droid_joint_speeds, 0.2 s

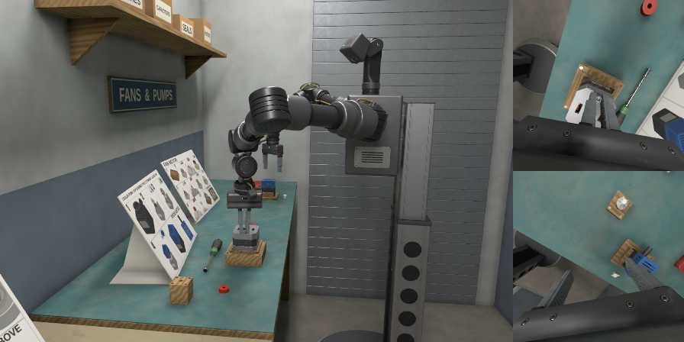R joints 114 51 -127 109 -69 8 94, 483 -392 986, 0 0 -100, 78 -62 1, 94. L joints 104 50 -124 117 -65 -3 -99, 445 353 919, 0 0 -100, 96 29 0, 9. Torso joints 774. Base. Camera 144 1563 1344, 21 -96 -19, -98 -21 0

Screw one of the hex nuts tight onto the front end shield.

[0.04, 0.01, 0.01, 0.01, -0.02, 0.03, 0.00, 0.15, -0.06, 0.04, 0.17, 0.01, -0.13, 0.01, -2.09, 1.00, -0.015, 0.000, 0.000, 0.00]
